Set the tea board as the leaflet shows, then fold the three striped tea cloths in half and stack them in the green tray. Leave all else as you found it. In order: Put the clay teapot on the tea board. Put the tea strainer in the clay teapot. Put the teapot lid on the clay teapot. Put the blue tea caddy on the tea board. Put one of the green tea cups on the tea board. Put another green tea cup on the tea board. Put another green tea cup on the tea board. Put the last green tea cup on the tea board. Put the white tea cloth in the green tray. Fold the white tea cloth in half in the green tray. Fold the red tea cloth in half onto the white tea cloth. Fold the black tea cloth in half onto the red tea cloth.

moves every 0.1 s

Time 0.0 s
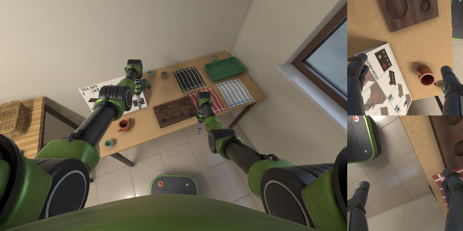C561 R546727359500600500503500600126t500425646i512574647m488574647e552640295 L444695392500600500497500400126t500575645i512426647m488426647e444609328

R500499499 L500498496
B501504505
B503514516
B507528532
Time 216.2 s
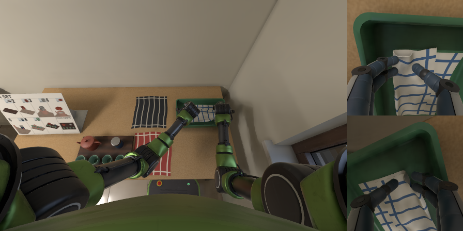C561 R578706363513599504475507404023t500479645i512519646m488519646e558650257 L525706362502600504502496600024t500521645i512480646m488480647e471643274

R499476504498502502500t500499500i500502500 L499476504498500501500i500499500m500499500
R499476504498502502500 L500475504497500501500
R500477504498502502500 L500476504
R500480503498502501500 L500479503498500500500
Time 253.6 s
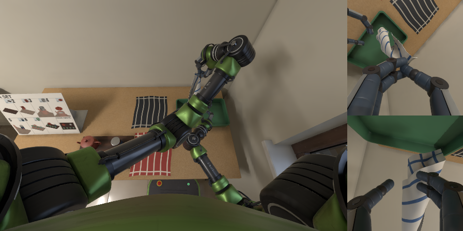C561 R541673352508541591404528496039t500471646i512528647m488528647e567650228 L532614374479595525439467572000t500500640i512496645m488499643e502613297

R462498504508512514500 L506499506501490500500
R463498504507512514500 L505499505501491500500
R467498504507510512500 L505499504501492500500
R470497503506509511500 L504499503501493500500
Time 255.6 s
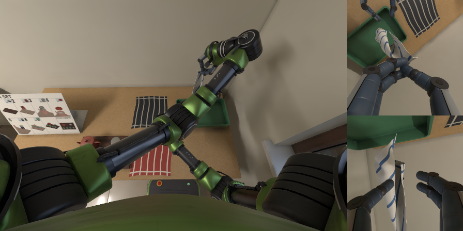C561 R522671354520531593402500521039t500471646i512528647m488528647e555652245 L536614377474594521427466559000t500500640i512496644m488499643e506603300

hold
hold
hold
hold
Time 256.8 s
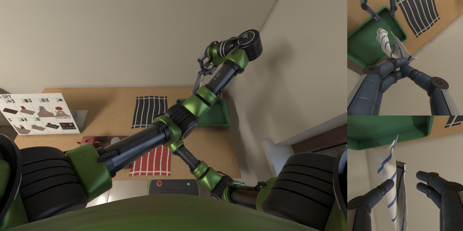C561 R522671354520531593402500521039t500471646i512528647m488528647e555652245 L536614377474594521427466560000t500500640i512496644m488499643e506603300

hold
hold
hold
hold
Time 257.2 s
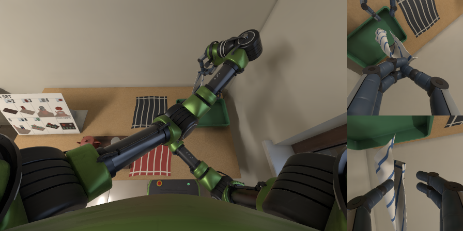C561 R522671354520531593402500521039t500471646i512528647m488528647e555652245 L536614377474594521427466560000t500500640i512496644m488499643e506603300

hold
hold
hold
hold
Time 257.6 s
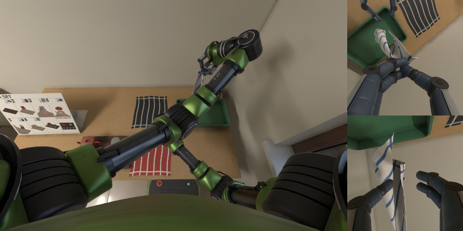C561 R522671354520531593402500521039t500471646i512528647m488528647e555652245 L536614377474594521427466560000t500500640i512496644m488499643e506603300

hold
R501500502501499500500t500501500i500499500m500499500
R503501504502498500500t500504500i500496500m500496500
R506502508503495499500t500507498i500494499m500495499
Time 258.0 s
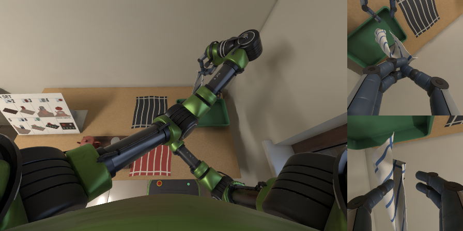C561 R522672355518530594402500519035t500473646i512526647m488526647e555652245 L536614377474594521427466560000t500500640i512496644m488499643e506603300

R508503512504493499500t500503500i500497500m500497500
R509504516505492499500t500505499i500496499m500496499
R509504519505492500500t500514496i500489497m500489497
R507504521503494500500t500503499i500497499m500497499
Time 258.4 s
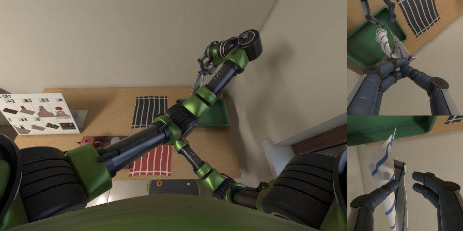C561 R525673361511525596401500511017t500484643i512518645m488518645e557652243 L536614377474594521427466560000t500500640i512496644m488499643e506603300

R504503523t500510497i500491498m500492498
R501503523t500493503i500504502m500504502
R500502522
R500502519
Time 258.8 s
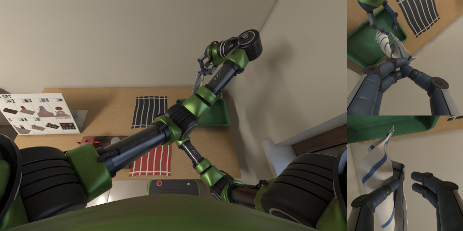C561 R526674368509525597400500509023t500480645i512520646m488520646e554651246 L536614377474594521427466560000t500500640i512496644m488499643e506603300

R500501516
R499501512
R499500508
R499500504
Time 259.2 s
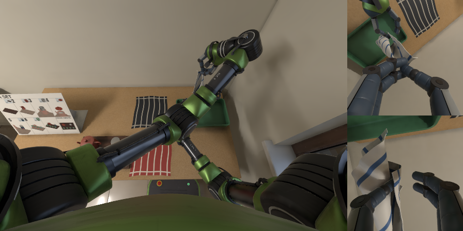C561 R526675373509525597400500509026t500478646i512521647m488521646e552651249 L536614377474594521427466560000t500500640i512496644m488499643e506603300

hold
R499499500
hold
hold
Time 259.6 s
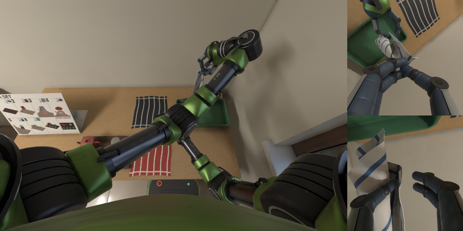C561 R526675373509525596400500509026t500478646i512521647m488521646e552651250 L536614377474594521427466560000t500500640i512496644m488499643e506603300

hold
hold
hold
hold
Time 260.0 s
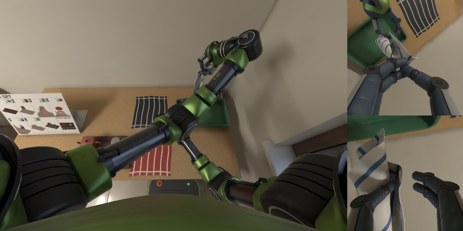C561 R526675373509525596400500509026t500478646i512521647m488521646e552651250 L536614377474594521427466560000t500500640i512496644m488499643e506603300

hold
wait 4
Rt500502500i500498500m500499500
R500499500t500505500i500495500m500495500
R501499501t500505500
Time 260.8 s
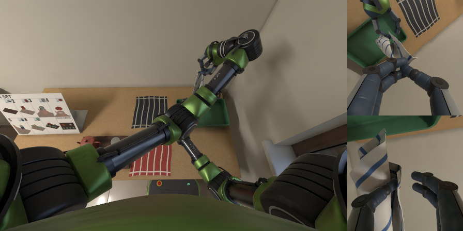C561 R526675373509525596400500509020t500481646i512518647m488519647e552651250 L536614377474594521427466560000t500500640i512496644m488499643e506603300

Rt500506500i500495500m500495500
R501500500t500506500i500495500m500495500
Rt500506500i500495500m500495500
Rt500506500i500495500m500495500
